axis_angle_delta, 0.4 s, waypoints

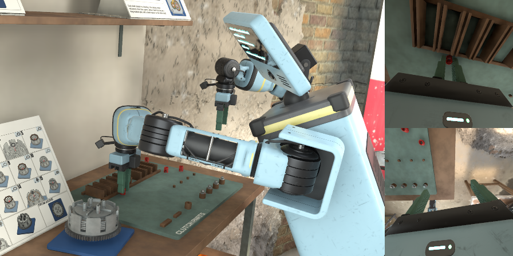R 417 -359 191, 0 0 -100, 11 -99 0, 100. L 600 46 33, 0 0 -100, -9 -100 0, 16. Base. Camera -59 1377 602, 31 -92 -24, -94 -34 9

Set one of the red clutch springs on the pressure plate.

left position: 0.0 0.0 0.5; gripper: 0.0
base: 0.0 0.0 0.0
